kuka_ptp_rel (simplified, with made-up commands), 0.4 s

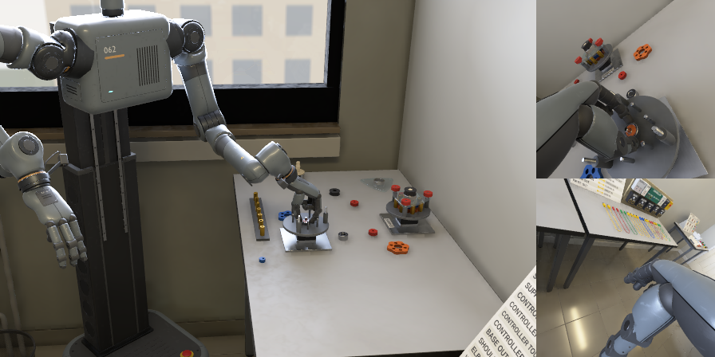R joints -10 116 -38 124 6 -15 102, 443 -405 226, 0 0 -100, 100 0 0, 96, tips 17 -13 122, 29 106 123, 6 107 125, -18 107 121. L joints 4 12 -19 90 -23 -84 82, 520 297 75, -3 -1 -100, -49 -87 2, 9, tips 17 -29 124, 25 -64 125, 6 -44 71, -13 -41 63. Torso joints 808. Base. Camera 1541 -895 883, -64 65 -40, 71 71 1

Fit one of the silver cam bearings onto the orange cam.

L: GRIP(12.1)
L: SET_thumb({thumb_x -0.6, thumb_y 5.7, thumb_z 0.4})
L: SET_index({index_x 0.0, index_y -5.2, index_z 0.9})
